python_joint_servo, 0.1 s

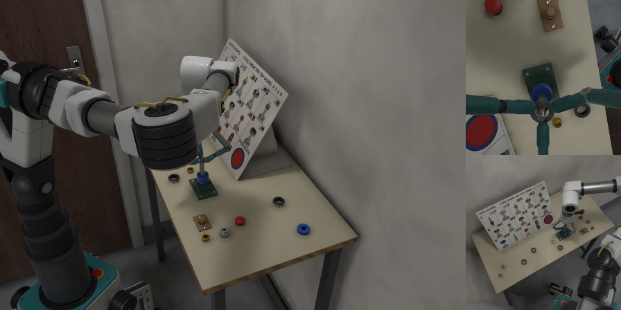R joints 56 114 -57 131 -81 79 102, 264 -413 84, 0 0 -100, -15 99 0, 22, tips 0 -17 167, 15 8 168, -16 9 168. Torso joints 307. Base. Camera -524 -985 875, 68 40 -61, 51 -86 0
arm.servo_j([0.984, 1.985, -0.988, 2.293, -1.410, 1.384, 1.786])
arm.gripper.move(0.022)
arm.move_thumb(0.000, -0.017, 0.167)
arm.move_index(0.015, 0.008, 0.168)
arm.move_middle(-0.016, 0.009, 0.168)
torso.move(0.307)
base.move(0.000, 0.000, 0.000)

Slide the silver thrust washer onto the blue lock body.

arm.servo_j([0.979, 1.983, -0.997, 2.292, -1.418, 1.374, 1.786])
arm.gripper.move(0.007)
arm.move_thumb(0.000, -0.012, 0.164)
arm.move_index(0.011, 0.005, 0.165)
arm.move_middle(-0.011, 0.006, 0.165)
